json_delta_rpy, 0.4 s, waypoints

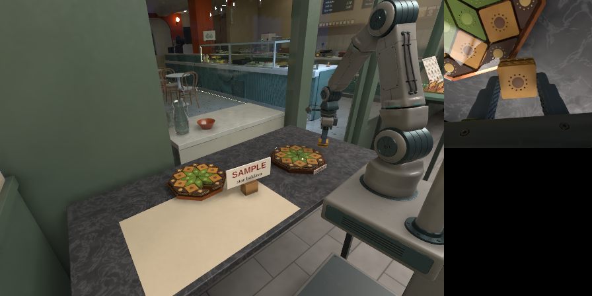R 390 -168 955, 0 -1 -100, 50 -86 1, 44. Base. Camera -89 812 1415, 72 -53 -44, -61 -79 -6

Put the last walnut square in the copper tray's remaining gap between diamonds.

{"arm": {"position": {"x": 35.5, "y": 142.7, "z": 6.8}, "rotation": {"roll": 0.3, "pitch": -0.1, "yaw": 2.6}, "grip": 0.36}}
